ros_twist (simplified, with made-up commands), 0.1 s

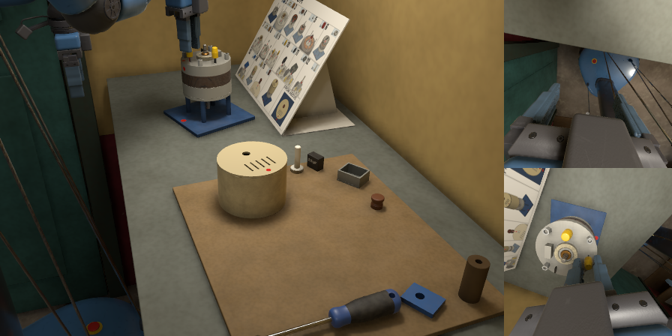R 424 197 1048, 0 0 -100, -73 -69 0, 22. L 161 212 977, 0 0 -100, 0 -100 0, 94. Base. Camera 246 -959 1406, 23 83 -51, 96 -28 -1

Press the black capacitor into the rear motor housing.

right_twist: {linear: {x: 0.114, y: -0.114, z: 0.091}, angular: {x: -0.01, y: 0.01, z: 0.50}}
right_gripper: {position: 0.047}
left_twist: {linear: {x: 0.000, y: 0.000, z: 0.000}, angular: {x: 0.00, y: 0.00, z: 0.00}}
left_gripper: {position: 0.094}
cmd_vel: {linear: {x: 0.000, y: 0.000}, angular: {z: 0.00}}
